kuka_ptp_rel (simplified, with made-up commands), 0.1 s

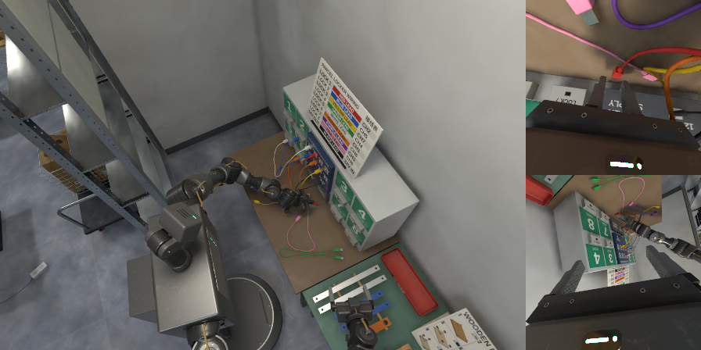R joints 79 56 -82 109 -40 16 70, 540 -171 400, 18 80 -57, -98 22 0, 110. L joints 29 40 -62 78 -7 -36 72, 600 336 41, 67 -1 -75, 3 100 1, 27. Torso joints 924. Base. Camera 308 -339 1643, 5 50 -86, 96 -26 -10

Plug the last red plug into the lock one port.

L: PTP_REL {A1 0.05, A2 0.13, A3 -0.01, A4 -0.21, A5 -0.14, A6 0.41, A7 -0.16}
